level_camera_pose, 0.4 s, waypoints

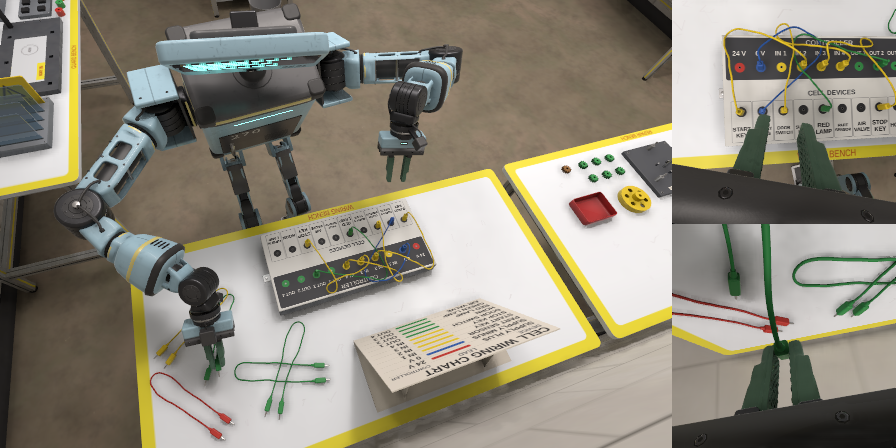R -230 951 105, 15 70 -70, 97 4 24, 12. L 215 774 556, 3 90 -43, -100 0 -7, 28. Base. Camera 1056, 6 88 46, 100 -7 0
R442738276515570430597504524012 L554693389503590457400500493028 B500500500

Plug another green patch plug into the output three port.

R446728282532582453577507564000
